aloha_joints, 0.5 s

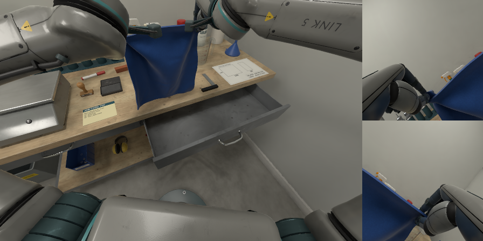R joints 150 30 57 100 57 45 -116, 623 2 464, 61 18 -77, 74 22 64, 0, tips 16 43 122, 22 53 121, 3 50 124, -12 48 120, -28 50 106. L joints 156 56 67 125 -84 -115 120, 501 220 479, 60 30 -74, -66 -33 -67, 0, tips 17 -47 121, 16 -61 122, 7 -33 71, -8 -29 64, -17 -31 56. Torso joints 710. Camera 123 7 609, 58 6 -81, 10 -100 0
[2.724, 0.985, 1.178, 2.189, -1.465, -2.000, 2.089, 0.00, 0.017, -0.047, 0.121, 0.016, -0.061, 0.122, 0.007, -0.033, 0.071, -0.008, -0.029, 0.064, -0.017, -0.031, 0.056, 2.612, 0.519, 1.003, 1.737, 0.990, 0.780, -2.027, 0.00, 0.016, 0.043, 0.122, 0.022, 0.053, 0.121, 0.003, 0.050, 0.124, -0.012, 0.048, 0.120, -0.028, 0.050, 0.106, 0.710]

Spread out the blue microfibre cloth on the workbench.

[2.710, 0.996, 1.208, 2.214, -1.437, -2.045, 2.115, 0.00, 0.021, -0.080, 0.100, 0.023, -0.027, 0.106, 0.007, -0.033, 0.070, -0.009, -0.029, 0.063, -0.016, -0.031, 0.057, 2.625, 0.536, 0.998, 1.778, 0.970, 0.791, -2.007, 0.00, 0.021, 0.080, 0.099, 0.019, 0.034, 0.112, 0.005, 0.037, 0.117, -0.012, 0.048, 0.120, -0.028, 0.050, 0.107, 0.710]
